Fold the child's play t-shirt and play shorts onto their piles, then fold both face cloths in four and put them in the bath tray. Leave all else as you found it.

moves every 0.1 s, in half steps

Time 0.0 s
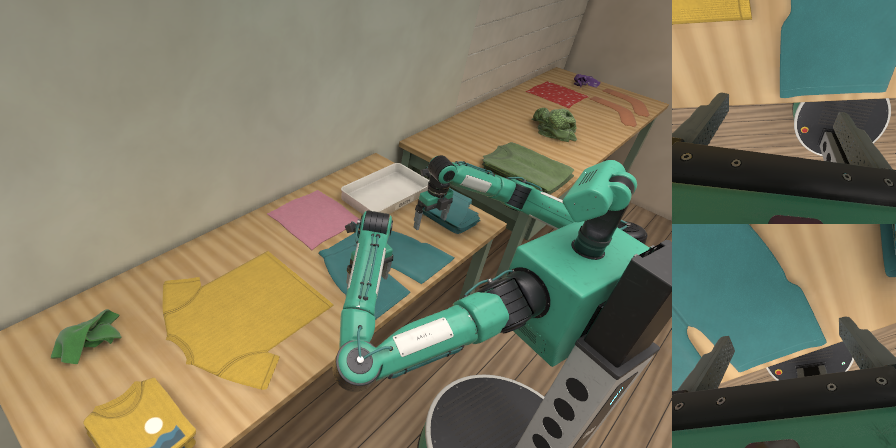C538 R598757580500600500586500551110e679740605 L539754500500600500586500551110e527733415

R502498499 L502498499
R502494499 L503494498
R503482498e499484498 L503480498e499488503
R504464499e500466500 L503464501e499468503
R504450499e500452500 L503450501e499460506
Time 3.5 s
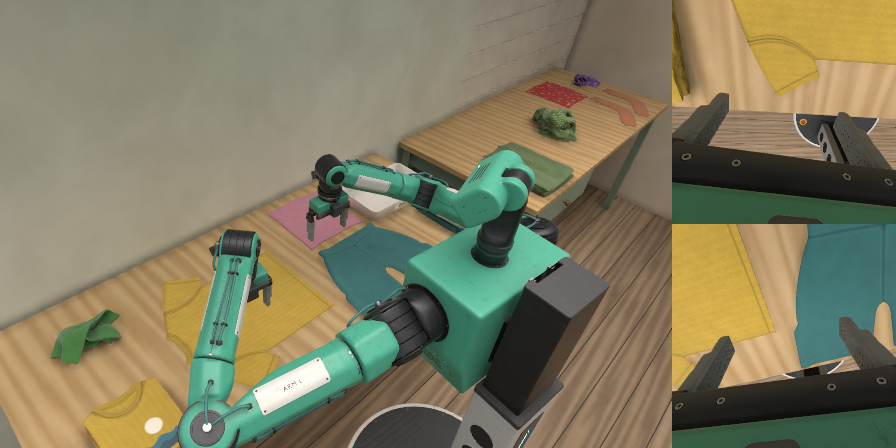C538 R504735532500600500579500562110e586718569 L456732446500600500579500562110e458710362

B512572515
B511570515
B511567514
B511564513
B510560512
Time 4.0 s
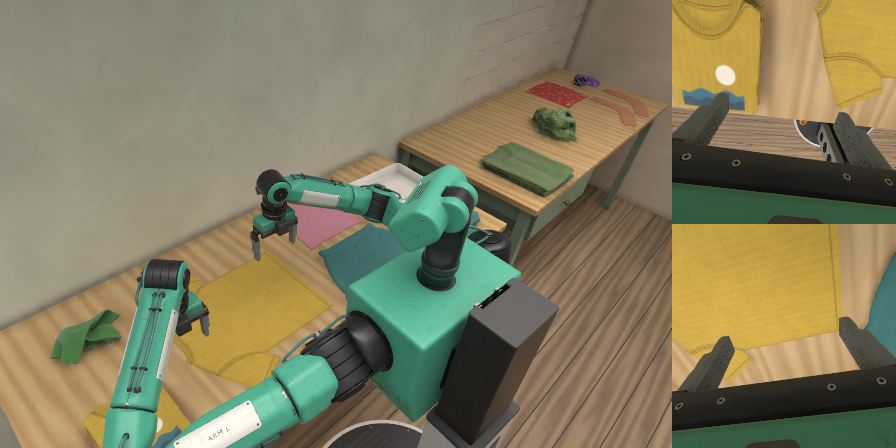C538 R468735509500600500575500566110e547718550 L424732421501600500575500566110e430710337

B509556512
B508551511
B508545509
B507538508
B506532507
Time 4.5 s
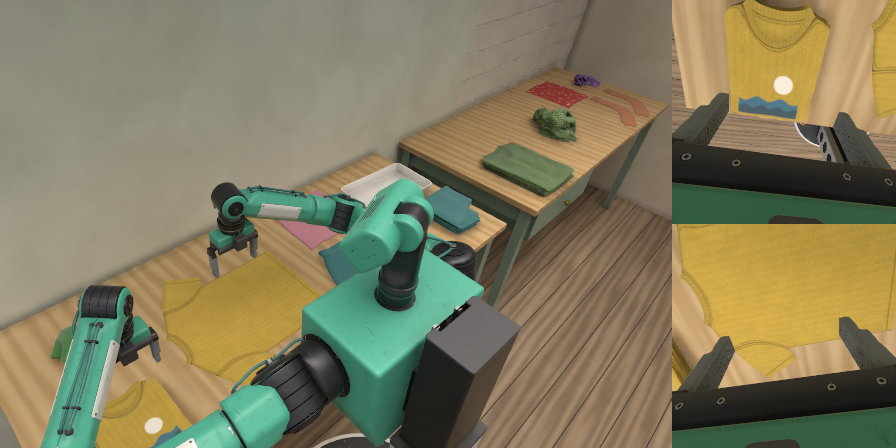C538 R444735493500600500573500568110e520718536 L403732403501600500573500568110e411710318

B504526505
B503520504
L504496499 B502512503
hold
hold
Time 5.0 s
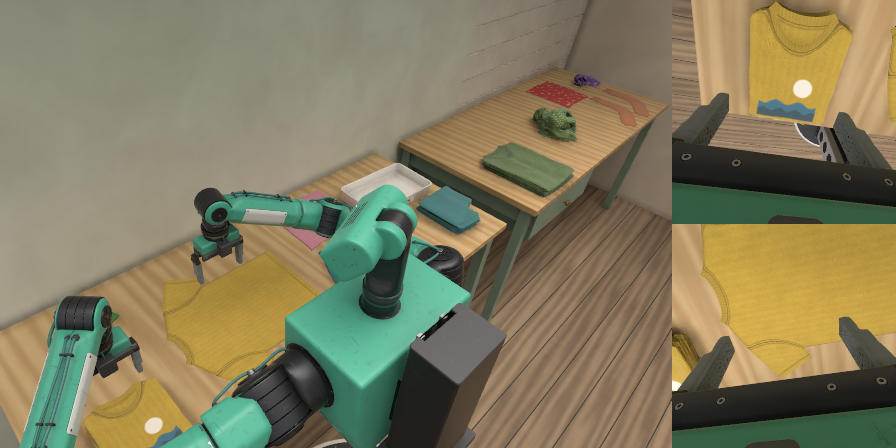C538 R437735487500600500572500569110e511718530 L397732397501600500572500569110e404710311

hold
hold
hold
hold
hold
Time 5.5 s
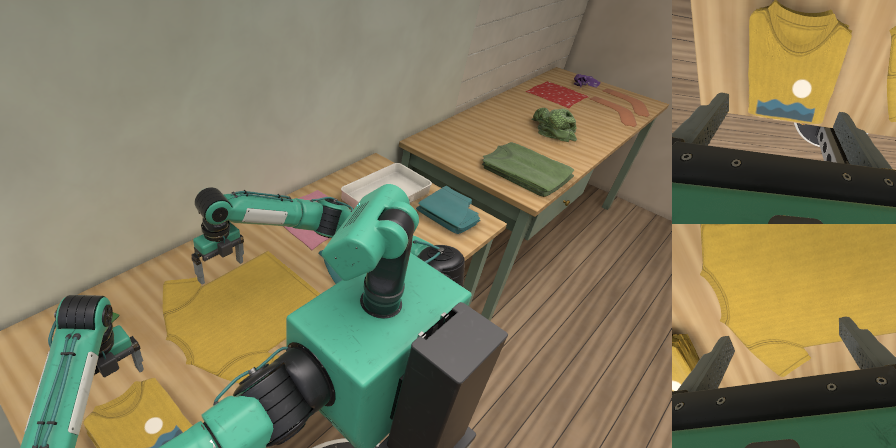C538 R437735487500600500572500569110e511718530 L397731397500600500572500569110e405710311

hold
R542498513500484500460e535476534 L544498526500516500460e479528538
R580498523500470500460e573450567 L582500551500530500460e460542570
R600500534500462500460e594434577 L596504566501538502460e456534585
R597504534500462500460e596432566 L591510562500538500460e459516580
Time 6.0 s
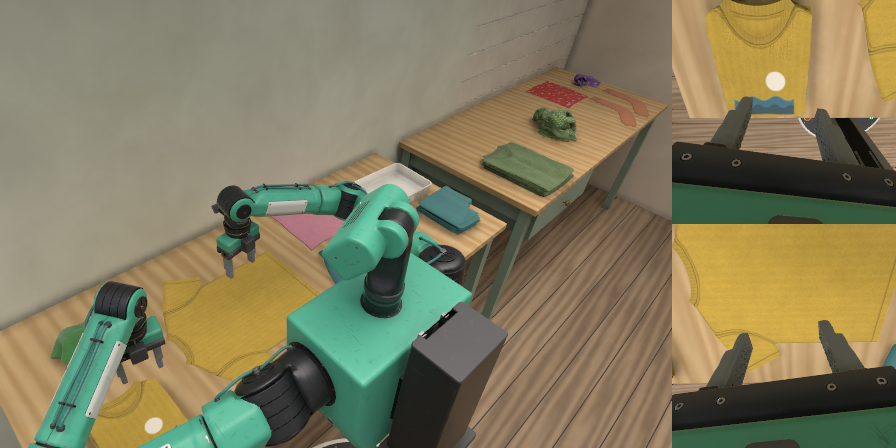C538 R452735493500600501556499583070e523710541 L413732408500600500585500552054e398716323

R590510527500462500466e593438553 L584512554500538500472e463500582
R585518523499462498500e589448544 L580514552500536500500e464492584
R583522524499460498500e586464536 L575516551502536499500e469488580
R582524525499462498500e584490528 L572520551501538497500e473484578
R580524523499462498500 L570526547500538500500e477482580
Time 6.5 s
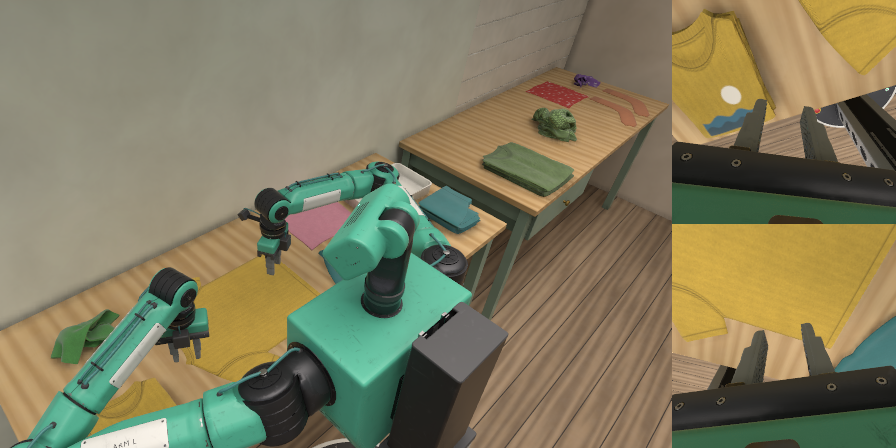C538 R472740498500600501528499596036e546699552 L430737420500600500597500524036e389714344

R575524522499462498500 L568528544500538500500e480482578
R568526519500462500500 L567530539502538499500e484484573
R563528516500462500500 L564532539502536499500e487484574
R555530514500462500500 L559534538502536499500e494500581
R550532514500462500500 L555536536500538500500
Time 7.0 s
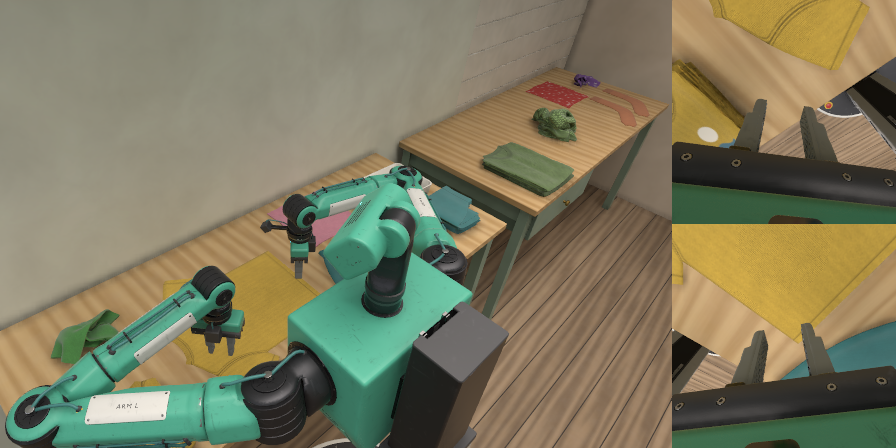C538 R490749504500600500490500599036e565703556 L448747432500600500599500487036e385710365

R549536516499464498500 L553538532500538500500
R547536517500462500500 L552538531502538499500
R545538513500462500500 L549540530502536499500
R542536508500462500500 L544542531500536500500
R537538509500462500500 L539544529500538500500
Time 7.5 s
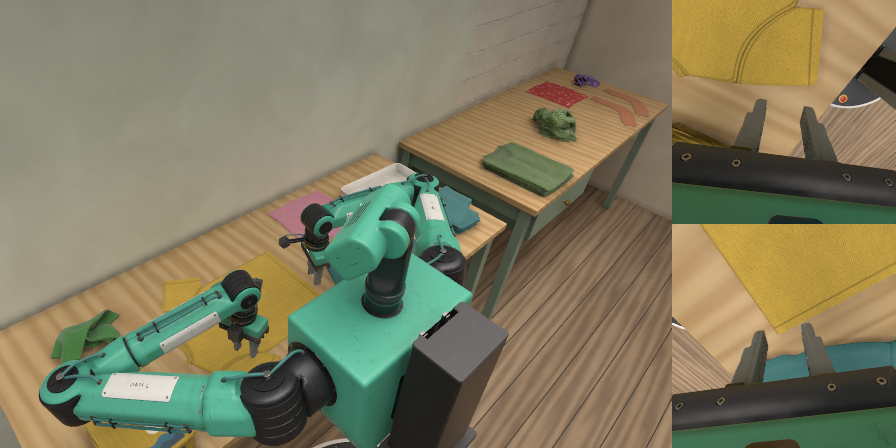C538 R501759508500600500457500590036e579709556 L460758440500600500589500454036e388719384

R533540509500464500500 L535544527500538500500
R531540506500464500500 L532544519502536499500
R528540503500466500500 L528546513502532499500
R523548502500476500500 L524552511500524500500
R518558502502486499500 L521560510501514502500
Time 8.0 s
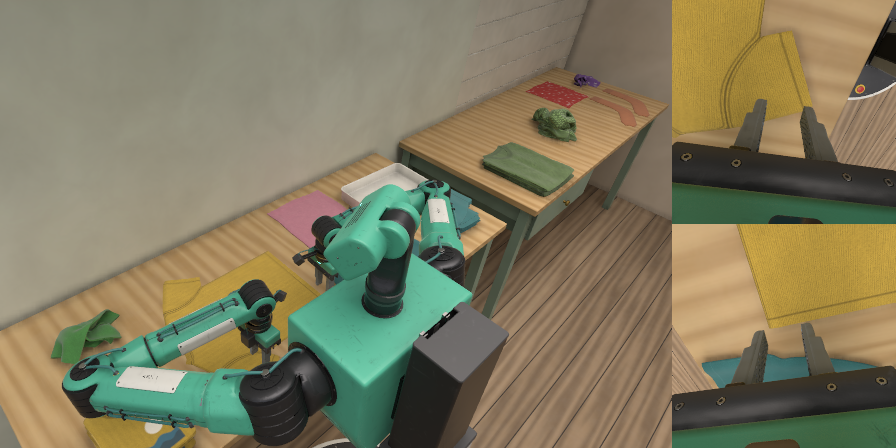C538 R508771510500600499434500575036e589713554 L468771445500600499573500432036e392727394

R514566503500490500500 L518568509503510501500
R512566504500492500500 L515566504502508499500
R508542502 L510542501
hold
hold
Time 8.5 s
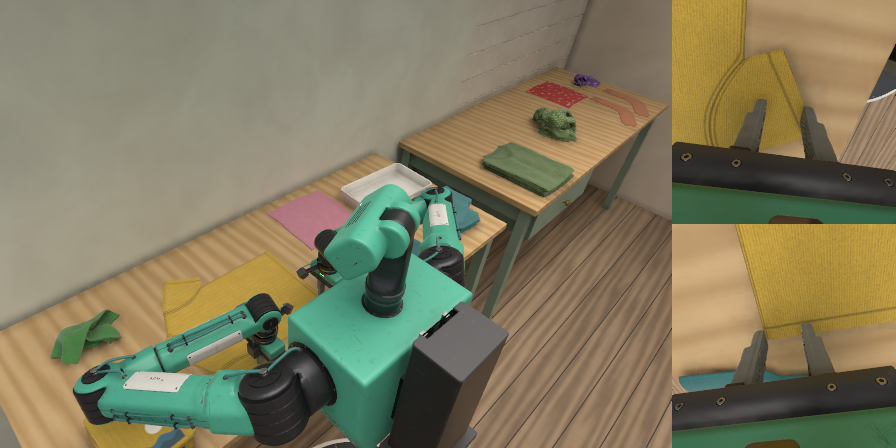C538 R510782510500600499430501572036e592719553 L471782447500600500570500428036e394735394

R499498498
R499498498
hold
R501496497 L501498497
R499496496
L501498497
hold
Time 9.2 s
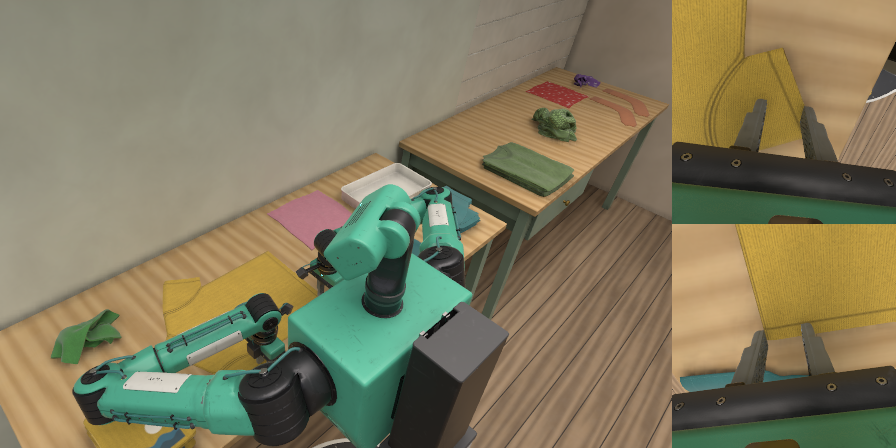C538 R510782510500600499430501572036e592719553 L470782447500600500570500429036e394735394

hold
R499504498 L501504497
R498510497 L501510497
R497516495 L501516497
R497516495 L499518498
R498516497 L501516497
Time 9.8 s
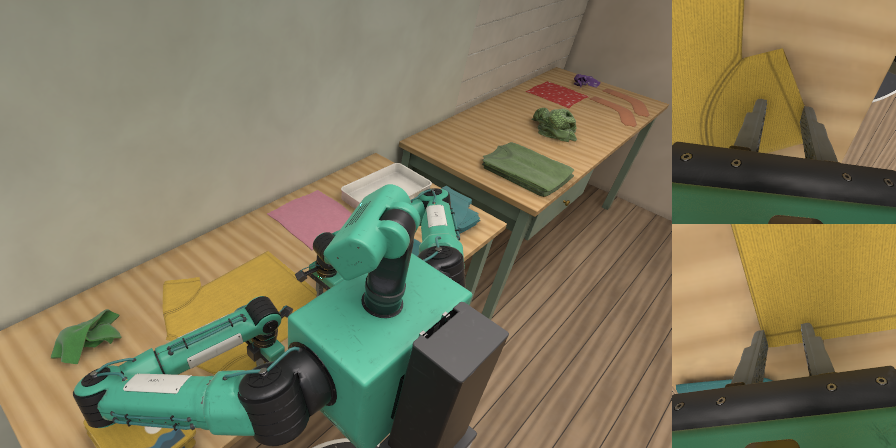C538 R509785510500600499430501572036e591720553 L470785446500600500570500429036e395736393

R498514497 L499514496
R498510497 L501508497
hold
hold
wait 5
R500500500500500500497 L497502499500500500497
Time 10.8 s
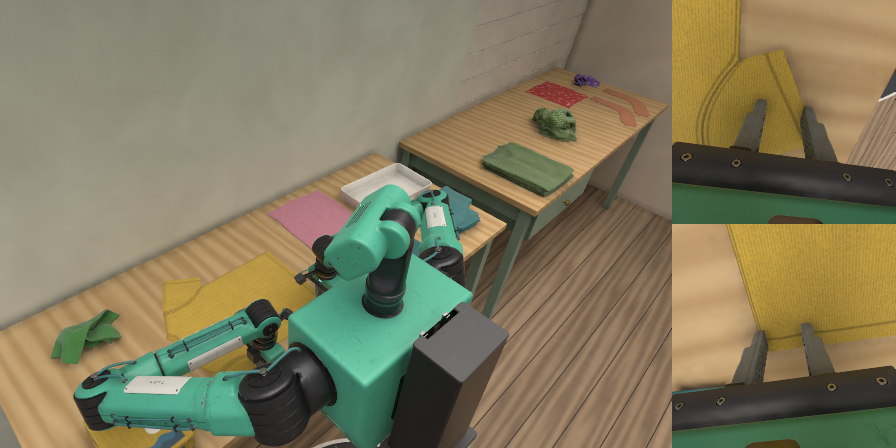C538 R509787510500600500430500572036e590721553 L470787446500600500570500429036e395737392

R497500502 L497502502
R495500503500500500497 L495504503500500500497
R495500503 L493504504
R497500502500500500497 L492504503501500502497
R496500505 L495504503
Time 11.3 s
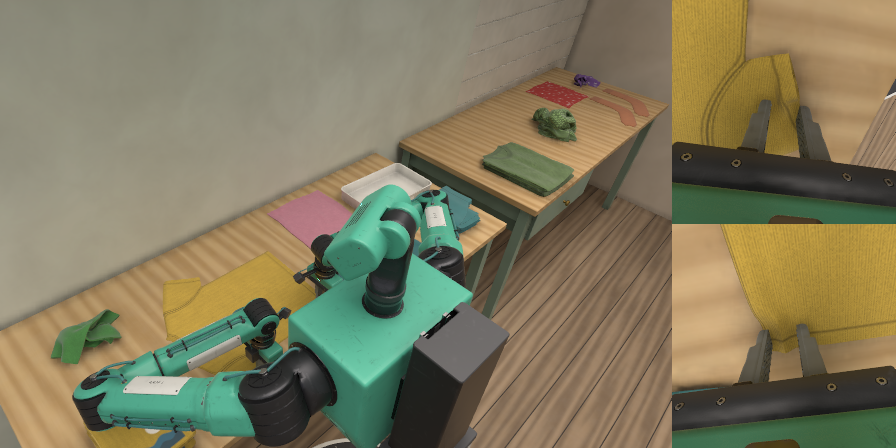C538 R508787510500600500430500572027e590721553 L469787447501600500570500428027e395737392

R496500505500500500497 L495504503500500500497
R496500505 L496504505
R498500504500500500497 L497504502501500502497
hold
R500500500500500500497 L500504500500500500497
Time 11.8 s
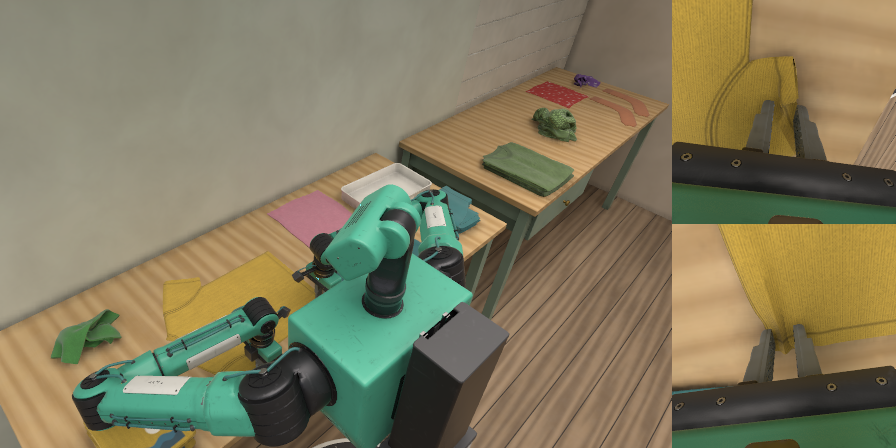C538 R507787512500600500430500572020e589721553 L468787448500600500570500428022e394736392

hold
R501500497500500500497 L499504498500500500497
R501500497500500500492 L499504498501500502492
hold
R501500497500500500496 L500504500500500500495
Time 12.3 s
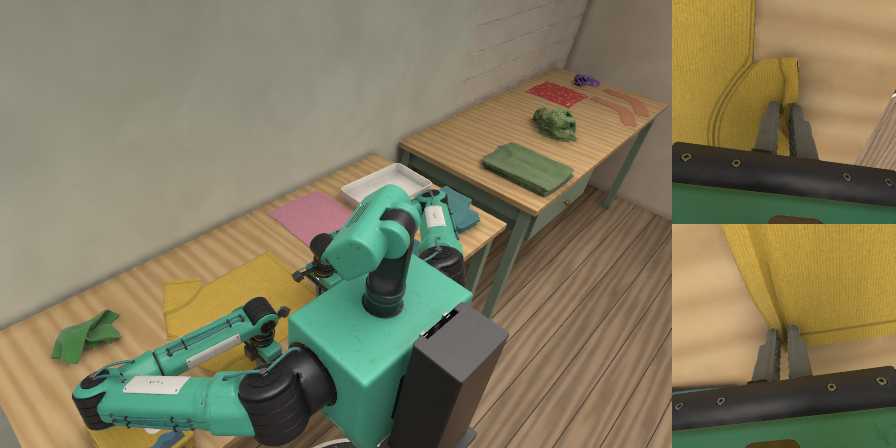C538 R507787512500600500430500572009e589721553 L468787448500600500570500428011e394736392

L498504501
R499500498500500500497 L498504501500500500497
L498504501
hold
L498504501
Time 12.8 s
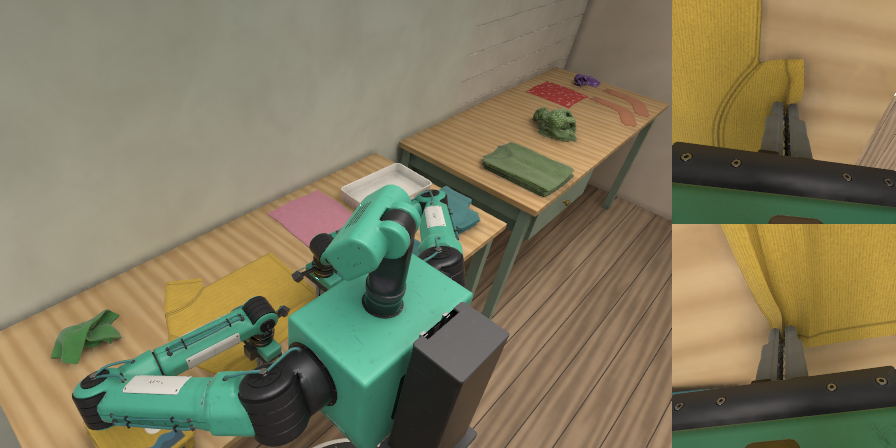C538 R507787512500600500431500572004e589721553 L468787449500600500570500428003e394736392

hold
hold
hold
R498494501 L498482501
R497488502 L495462503e494472509
R497482502 L491450508
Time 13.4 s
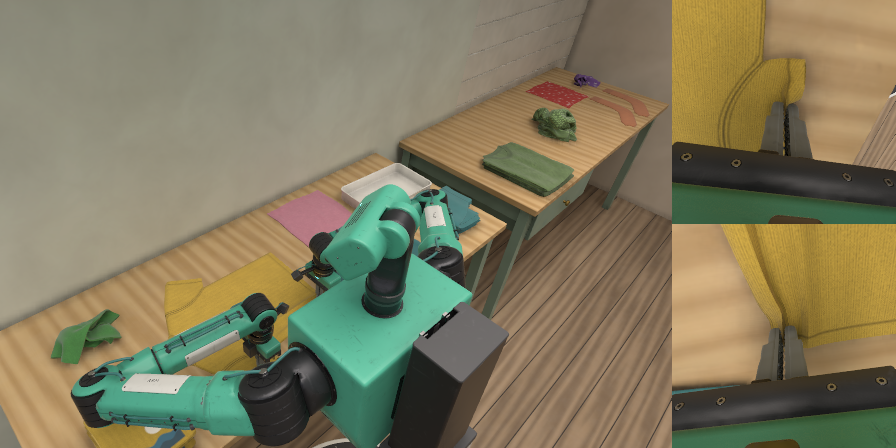C538 R506786512500600500431500572004e589721553 L467783449500600500570500428003e394734393

R498480501 L488450511
R498484504 L482454517
R494486506 L477456523
R492486506499500498500 L473460525
R492484506498500497500 L472466526497500499500
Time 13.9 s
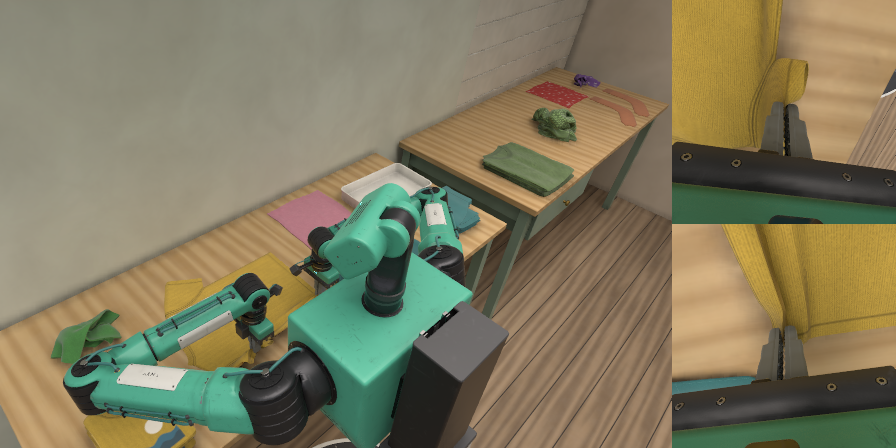C538 R505782513500600500430500572004e588719553 L463772454500600500570500428003e392726395

R492486506498500497500 L469472530496500498500
R492488506496500498500 L469474533498500497500
R493492507493500493500 L468480531496500493500
R493492507489500491500 L468482531491500489500
R493492507488500489500 L467488529488500489500
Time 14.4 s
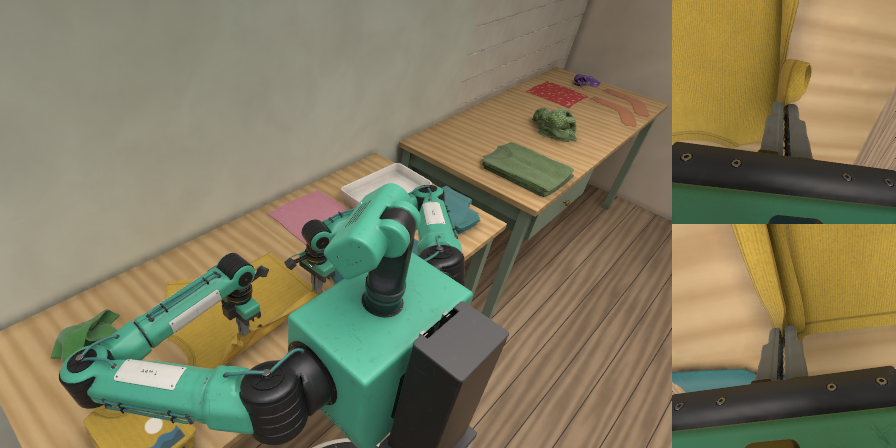C538 R503779516505600494431508572004e586718554 L454765463506600495569492428003e391722396

R493494507487500487500 L468492531488500489500
R493496507488500486500 L469496533488500489500
R493498507488500486500 L467498534487500487500
R493498507488500489500 L466502532487500487500
R492498506487500487500 L468504531488500489500
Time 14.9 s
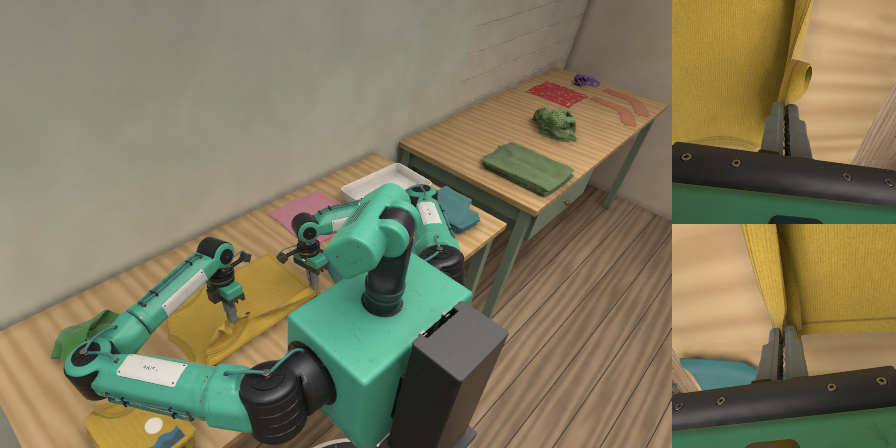C538 R501778518517597483432524570004e580718554 L445765472517597483568476430003e392721400

R492500506487500487500 L468508531488500489500
R491500508487500487500 L468512528488500486500e509502525
R492502506487500487500 L470518527487500487500e509492528
R493504504486500486500 L473522528487500487500e508484531
R493508504486500486500 L476528525487500487500e513496534
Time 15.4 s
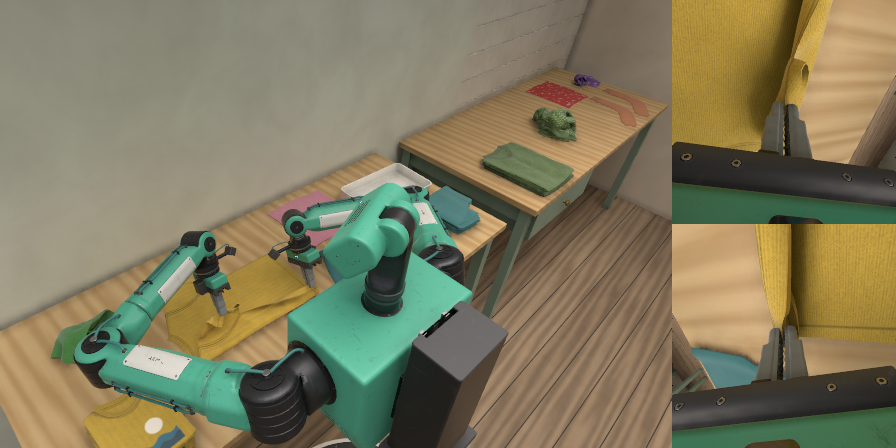C538 R498779520528591471436540566004e574720554 L437769480528591471564459434003e394720407

R495508503486500486500 L480534521487500487500e518514534
R495508503486500486500 L484540516486500486500e520520534
R497510502486500486500 L486542512486500486500e520510537
R498512501486500486500 L489542509486500486500e521506539
R499512498486500486500 L491542508487498487500e522514533
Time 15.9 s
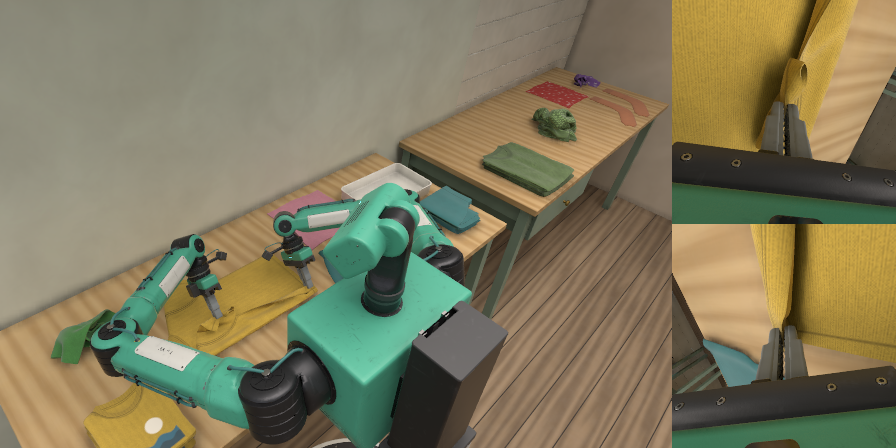C538 R497782522539582459443557559004e567723553 L432779485540582459557443441003e399723415

L498528504492498491500e517514525
R501500497498498497500 L500510500496500498500
hold
R501498497500500500500
hold
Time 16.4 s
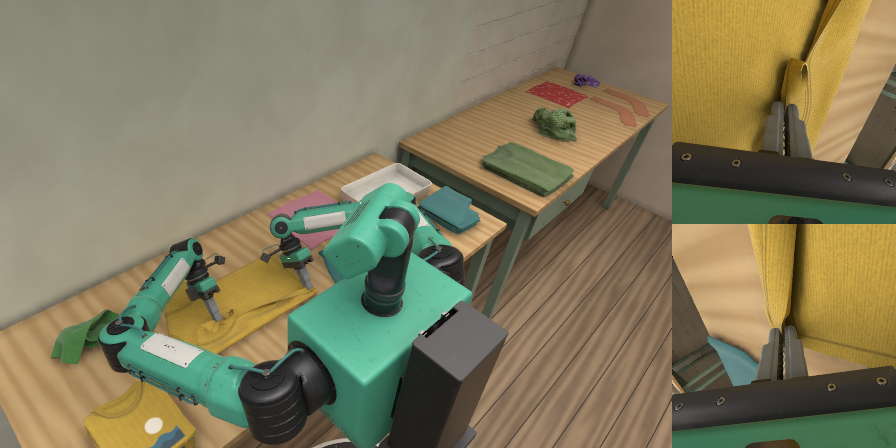C538 R497783521543579456445561556004e565724553 L432783486543579456555439444003e401724418

hold
R498496501500500500524 L497498502500500500525
R496494505 L493496507
R493494507 L489494509
R492496510 L489494509
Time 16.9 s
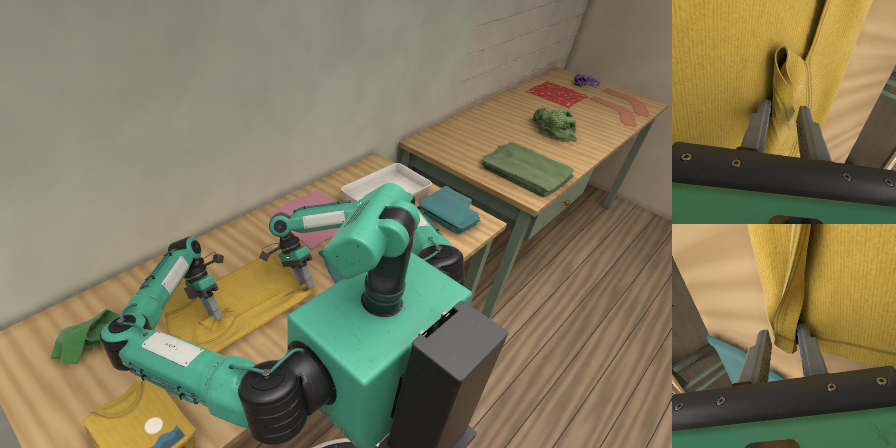C538 R496783522543579456445561556028e564724553 L431783487543579456555438444028e401724419

R491496511e484488501 L489494509
R492496510e482482502 L491496508
R495496503 L494496506
L498498501
hold
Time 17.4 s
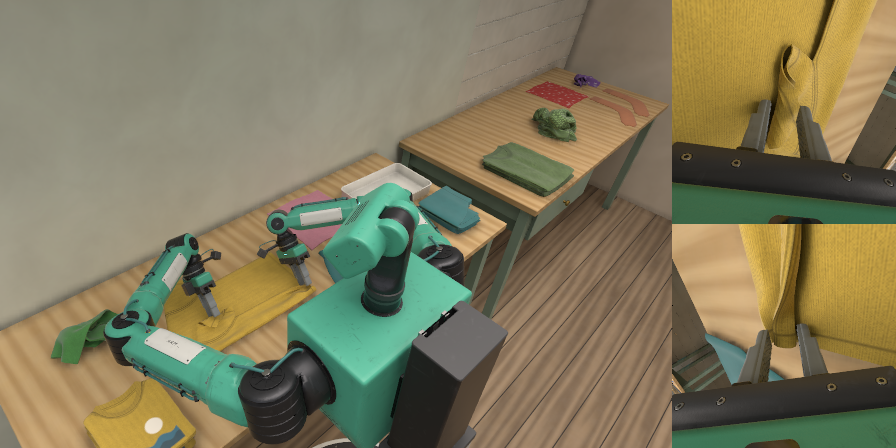C538 R494782525543579456445562556028e562721553 L428782489543579456555438444028e402723421

hold
hold
R500498500508500509500 L499500496511500509500
R498498501518500517500 L496502493521500520500
R497496499523500523500 L494500492525500524500
R496498501523500523500 L494500492525500524500
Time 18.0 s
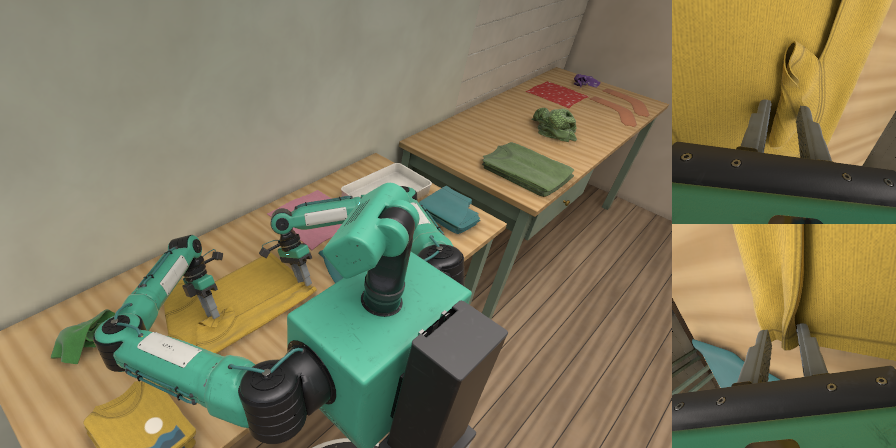C538 R494782525534587464439549562028e566720554 L427783489533588466561452437028e399721416

R493498504523500523500 L494502494524500522500
R491498508524500522500 L493502497524500522500
R491498508524500522500 L494502499525500524500e484486472
R491498508523500523500 L494502499525500524500
R489500512523500523500e521488503 L489502505522500522500
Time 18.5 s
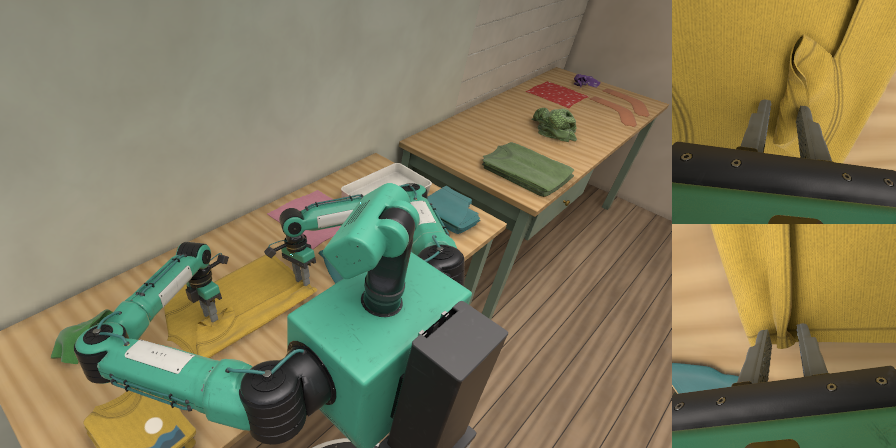C538 R492782527517597482432525569028e574718555 L426783488515598485568478430028e393718406

R485502517523500523500 L479502512519500518500
R479502519519500518500 L473502520517500515500
R479502519514500514500 L469502525513500513500
R479502519508500509500 L473500528507500507500
R482500519 L476498528
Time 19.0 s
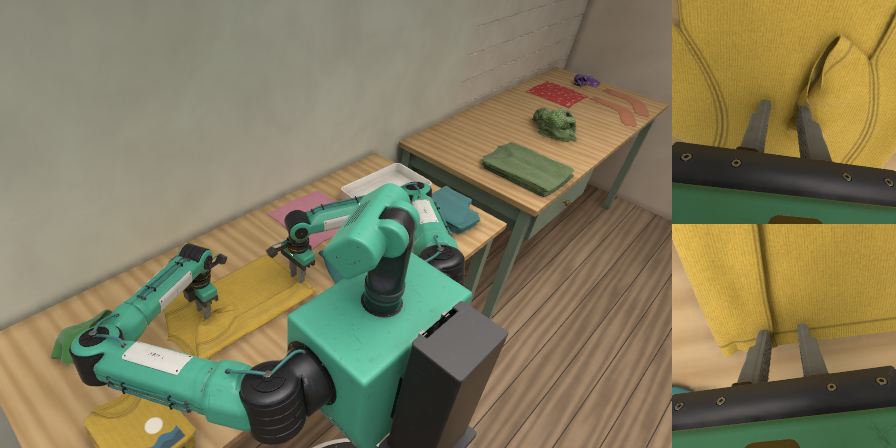C538 R487783532501600499430501571028e576716555 L420784493501600500570499428028e393717405

R478498522 L476496528
R474496527 L473494528
R469486533 L471484532501500502500
R463474539 L469470537e511482531
R456458546 L471454543e514472539
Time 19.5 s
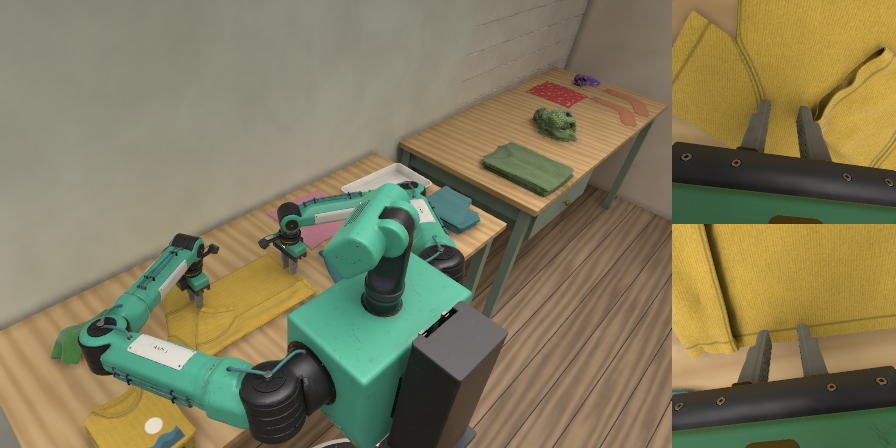C538 R479781541500600499430501571028e570715555 L412781503500600500570500428028e395715411

R454450547 L472448540
R469462530 L482462527
hold
hold
hold
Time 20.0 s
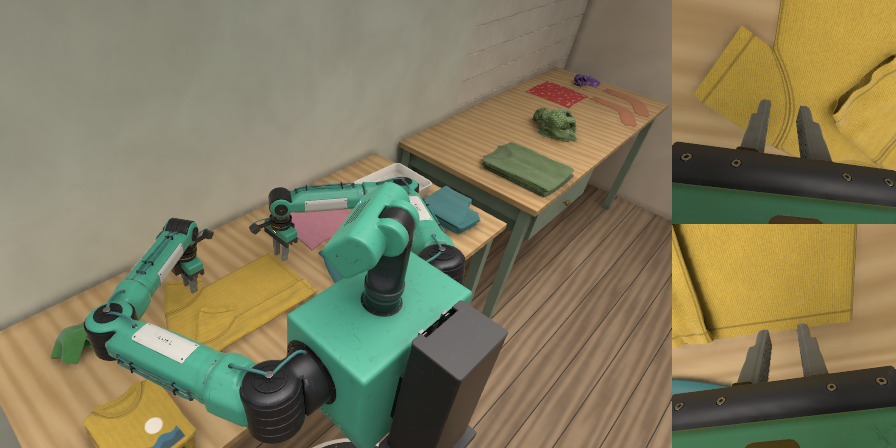C538 R472774547500600499430501571028e565712555 L408774509500600500570500428028e397711416

hold
hold
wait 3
R481510518500500500508 L483508525500500500508
R462520537 L465518552
R457526543 L461524560
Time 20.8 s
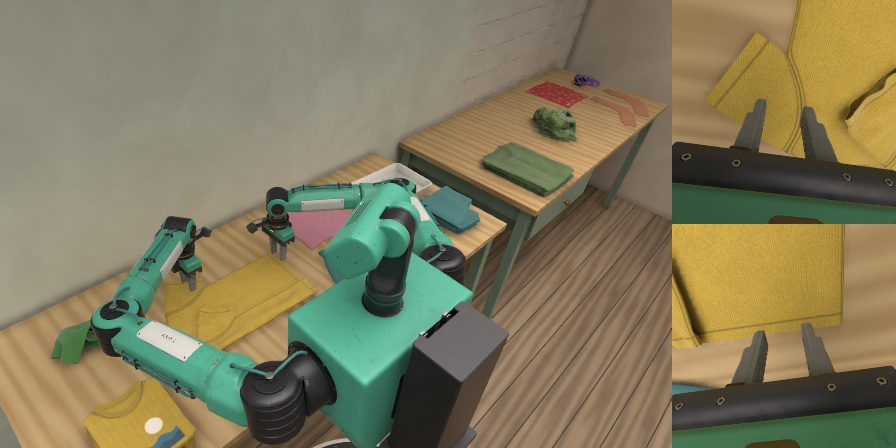C538 R470775550500600499430501571036e561714554 L405775512500600500570500428036e400712421

R465522538 L464522550
R476518525503500501500 L477518534
R484518516 L486516522
R491518508e481502496 L491518511
R492516503e488504496 L494518506
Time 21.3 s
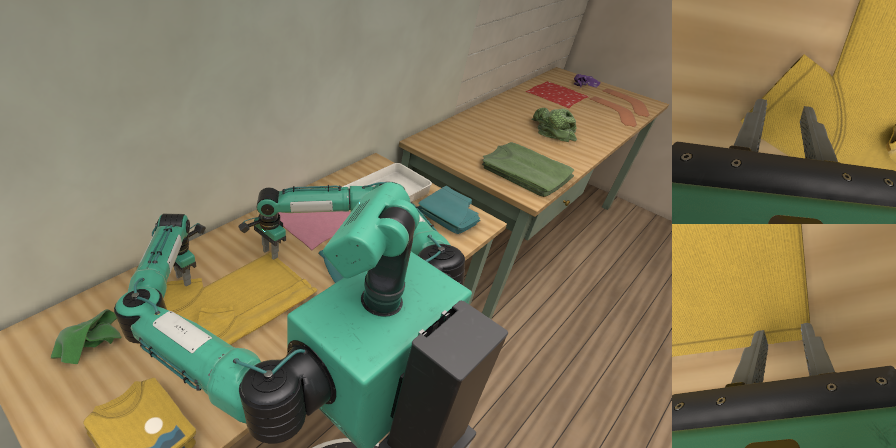C538 R462782558500600500430501571036e555716553 L398782523500600500570500428036e407715431

R496514501e488508496 L497520502
R497516499 L498518501
R500516500 L500516500
R500516500 L500512500
R502510499 L499506498
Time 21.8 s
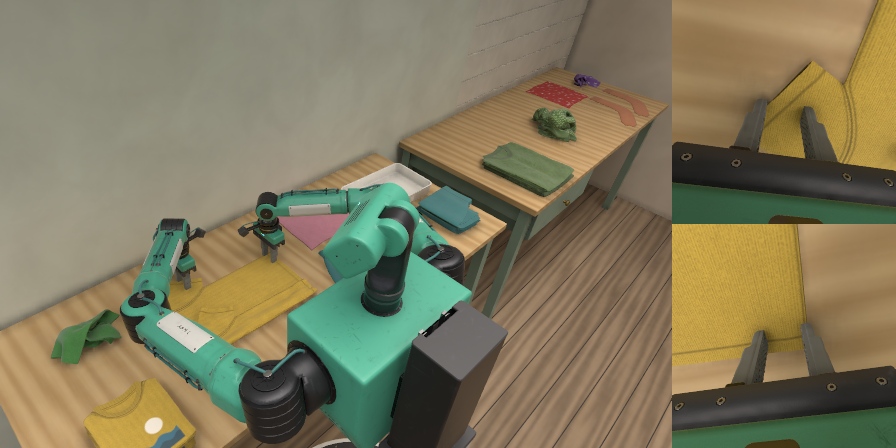C538 R461787559500600500430500571036e554718552 L397787524500600500570500428036e409718432

hold
hold
R502504499500500500497 L502504496500500500497
R503504498
R503504498500500500497 L503504493
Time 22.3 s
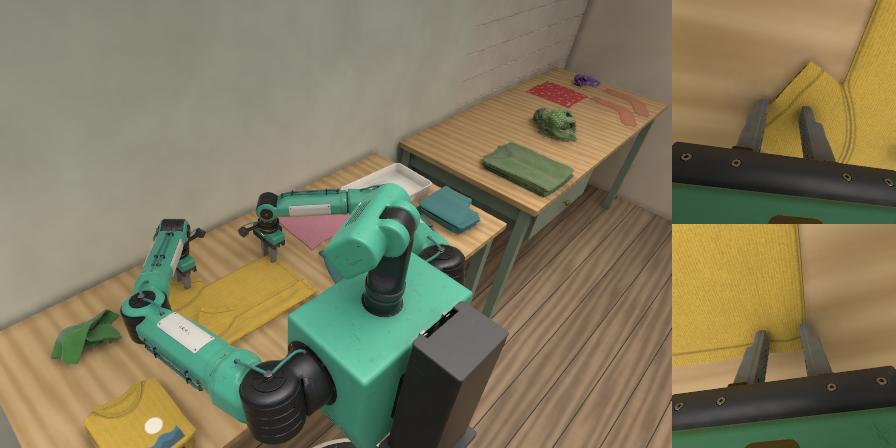C538 R462787559500600500430500571033e554718552 L397787524500600500570500428033e409718432

R505504497 L503502493500500500497
R505504497500500500497 L503502493
R507504496 L503502493499500498497
R507504496500500500497 L504502492
L504502492500500500497
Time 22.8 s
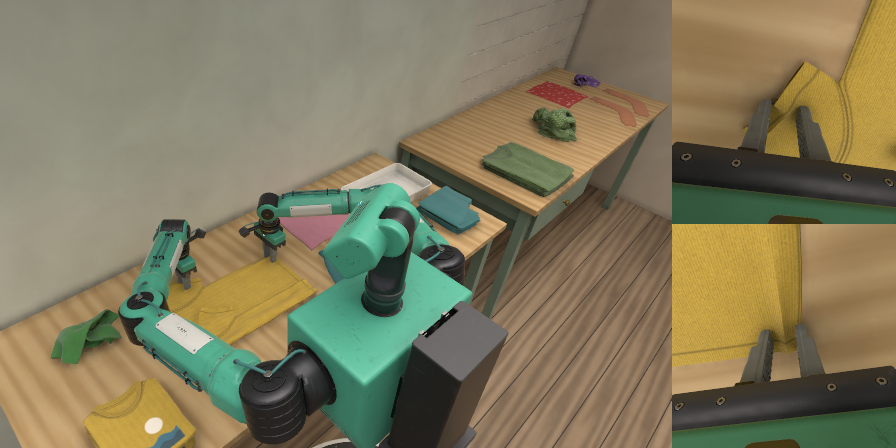C538 R462787558500600499430500571024e555718552 L398787523500600500570500428027e408718431

R504504495502500499497
R506504494 L503504493500500500497e501496502
R506504494500500500497 L504504492
R506506494 L504504492499500498497
R504506495500500500497 L506504494
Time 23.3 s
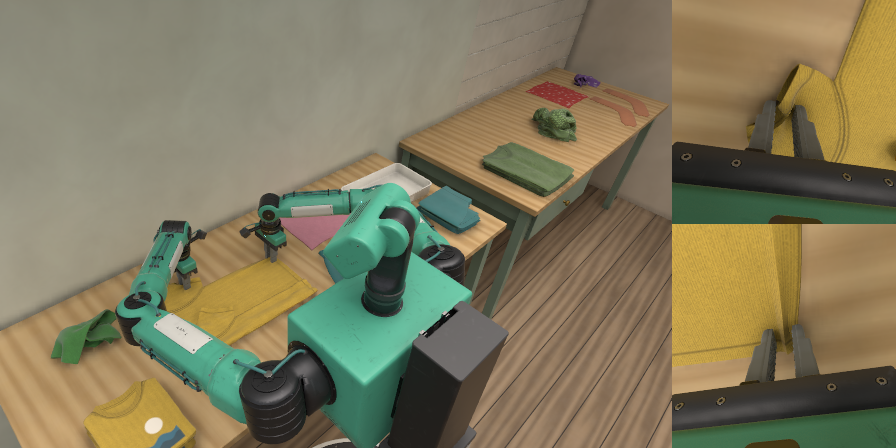C538 R463787557500600500430500571018e555718552 L399787522500600500570500428018e407717430

R506506494 L507504496500500500497
R506504494500500500497
L504504495500500500497
R505504497500500500497 L506504494
R506504494 L506504494499500498497
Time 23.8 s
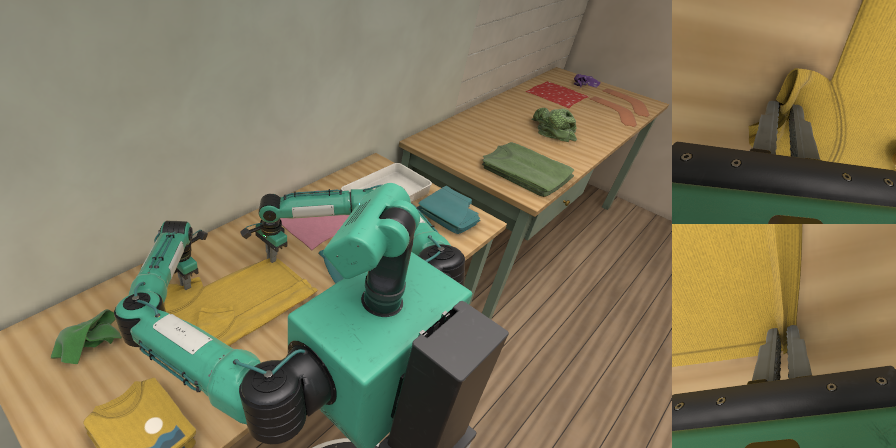C538 R464787557499600500430500571008e556718553 L399787522500600501570501428013e406717429

R506504494502500499497 L504504492
R506504494 L504504492499500498497
hold
hold
hold
R503504498499502498508
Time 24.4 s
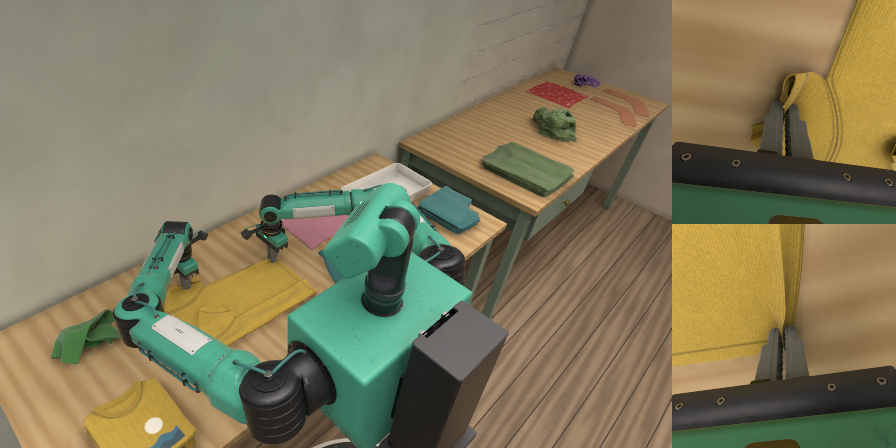C538 R464787556500600500430500571005e557718553 L400787521500600500570500428004e406717429

R503500498499502498492 L504492495500500500497
R503492498500500500500 L508472490
R504484495 L512454485
R506480494 L516446480
R506480491 L519450478
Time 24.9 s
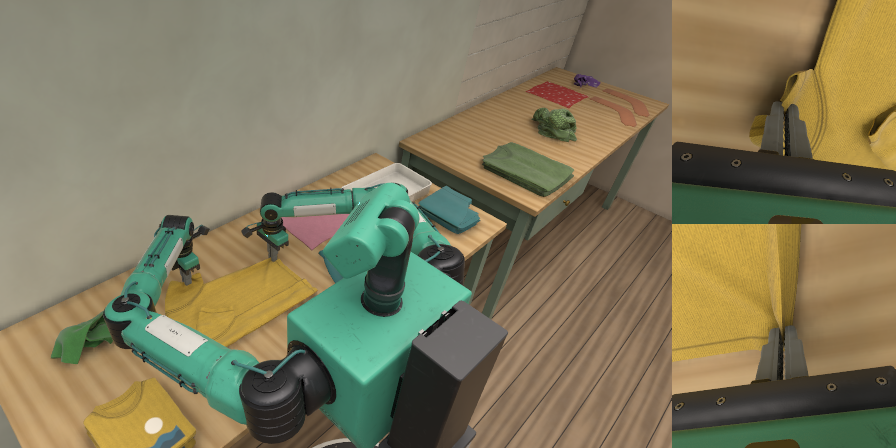C538 R465784556500600500430500572004e558717553 L402779519500600500570500428003e403714425

R508482490 L522456478
R508484490 L525460476
R509484492501500502500 L528462474501500502500
R511486491504500502500 L531468470502500503500e484482477
R512486489505500504500 L532474469505500504500
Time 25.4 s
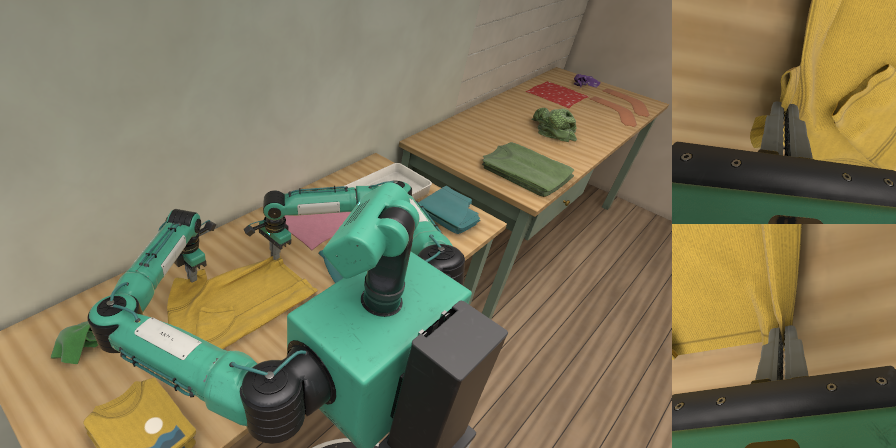C538 R467780553499600502430498572004e560715554 L409769512498600502570502428003e398709419

R511488488507500507500 L533478466507500507500
R509488489509500511500 L534480465510500508500
R509490489512500511500 L534484465511500509500
R509494489512500511500 L533490463512500511500
R510498486513500513500e524494503 L533496463512500514500
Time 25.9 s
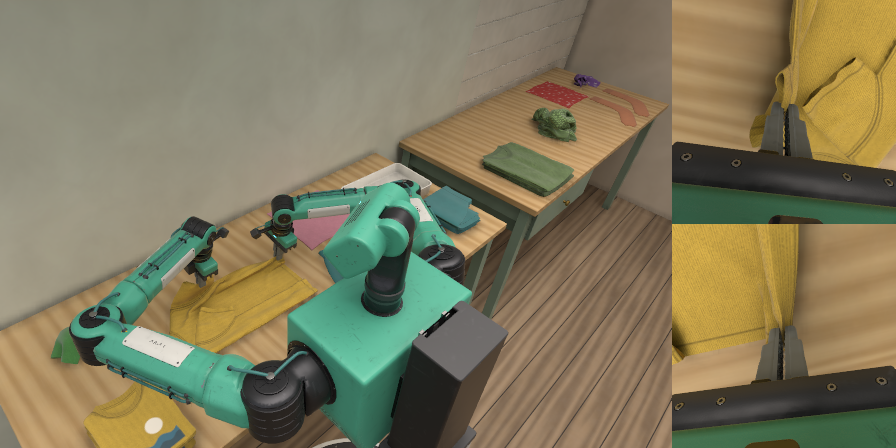C538 R470778551489599511431485571004e567715555 L418765503489599512569516429003e393707410

R513498487513500513500e526496502 L533500463513500513500
R513498487513500513500 L535504462512500511500
R511498488512500514500 L536508464512500511500
R508502487513500513500 L533512466513500513500e494502484
R508504490513500513500 L529516468513500513500
